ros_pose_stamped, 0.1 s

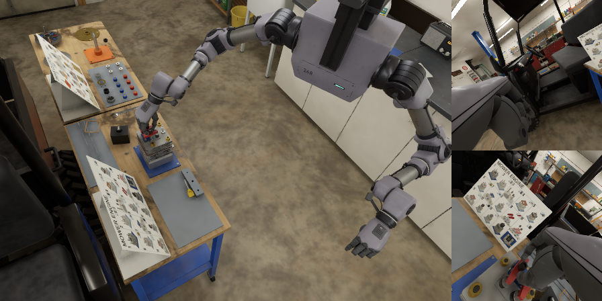R 432 -552 220, -1 -1 -100, 99 -14 -1, 11, tips 15 28 125, 22 64 125, 5 43 74, -11 40 66, -27 38 59. L 435 359 280, 32 -14 -94, -94 9 -34, 0, tips 21 -44 80, 20 -47 125, 5 -44 74, -11 -40 66, -27 -37 60. Base. Camera 1036 167 1256, -55 -30 -78, -57 81 9
right_pose: {position: {x: 0.4317, y: -0.5519, z: 0.2202}, orientation: {x: -0.754, y: -0.657, z: 0.007, w: 0.002}}
right_gripper: {position: 0.0109}
right_thumb: {thumb_x: 0.0151, thumb_y: 0.0281, thumb_z: 0.1247}
right_index: {index_x: 0.0220, index_y: 0.0644, index_z: 0.1252}
right_middle: {middle_x: 0.0050, middle_y: 0.0435, middle_z: 0.0739}
right_ring: {ring_x: -0.0113, ring_y: 0.0403, ring_z: 0.0656}
right_little: {little_x: -0.0271, little_y: 0.0380, little_z: 0.0591}
left_pose: {position: {x: 0.4354, y: 0.3588, z: 0.2797}, orientation: {x: -0.653, y: 0.736, z: -0.164, w: 0.074}}
left_gripper: {position: 0.0000}
left_thumb: {thumb_x: 0.0211, thumb_y: -0.0443, thumb_z: 0.0803}
left_index: {index_x: 0.0204, index_y: -0.0474, index_z: 0.1246}
left_middle: {middle_x: 0.0050, middle_y: -0.0435, middle_z: 0.0741}
left_ring: {ring_x: -0.0113, ring_y: -0.0402, ring_z: 0.0661}
left_little: {little_x: -0.0269, little_y: -0.0372, little_z: 0.0599}
base: {forward: 0.0000, left: 0.0000, turn_left: 0.000}

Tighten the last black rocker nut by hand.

right_pose: {position: {x: 0.4333, y: -0.5526, z: 0.2210}, orientation: {x: -0.625, y: -0.781, z: 0.004, w: 0.004}}
right_gripper: {position: 0.0108}
right_thumb: {thumb_x: 0.0148, thumb_y: 0.0287, thumb_z: 0.1242}
right_index: {index_x: 0.0218, index_y: 0.0641, index_z: 0.1259}
right_middle: {middle_x: 0.0050, middle_y: 0.0434, middle_z: 0.0732}
right_ring: {ring_x: -0.0115, ring_y: 0.0402, ring_z: 0.0651}
right_little: {little_x: -0.0272, little_y: 0.0380, little_z: 0.0592}
left_pose: {position: {x: 0.4355, y: 0.3588, z: 0.2798}, orientation: {x: -0.653, y: 0.736, z: -0.163, w: 0.075}}
left_thumb: {thumb_x: 0.0211, thumb_y: -0.0448, thumb_z: 0.0807}
left_index: {index_x: 0.0205, index_y: -0.0473, index_z: 0.1250}
left_middle: {middle_x: 0.0050, middle_y: -0.0435, middle_z: 0.0740}
left_ring: {ring_x: -0.0113, ring_y: -0.0402, ring_z: 0.0660}
left_little: {little_x: -0.0270, little_y: -0.0372, little_z: 0.0598}
base: {forward: 0.0002, left: -0.0001, turn_left: 0.000}
